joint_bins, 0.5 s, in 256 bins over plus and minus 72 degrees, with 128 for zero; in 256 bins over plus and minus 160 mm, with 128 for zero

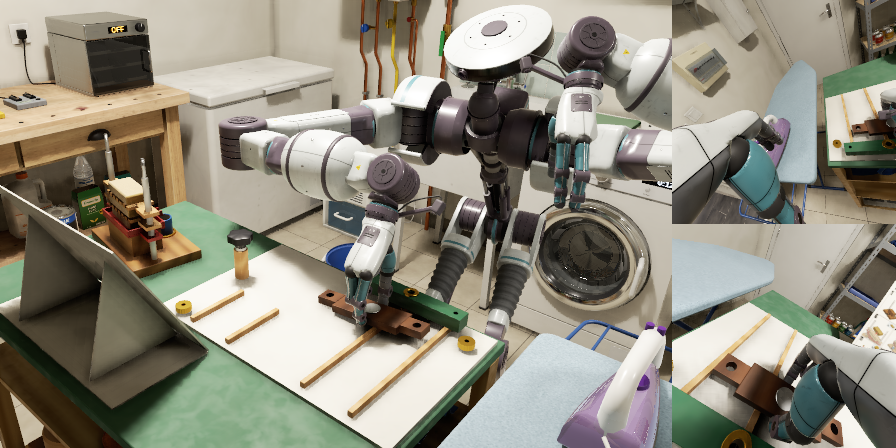R joints 125 37 -85 119 55 -90 90, 714 -10 38, 0 8 -100, 99 -12 -1, 32, tips 21 20 153, 22 93 154, 9 54 89. L joints 151 65 -70 136 91 -112 86, 514 251 286, 0 0 -100, -94 -34 0, 119, tips 21 14 152, 30 -130 154, 6 -130 154. Torso joints 281. Camera 1583 394 684, -78 -44 -44, -50 87 3

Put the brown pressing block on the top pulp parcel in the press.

135 134 132 128 138 126 123 38 128 125 129 128 130 129 128 128 123 128 128 128 128 128 128 128 255 128 128 128 128 128 128 128 128 128 129
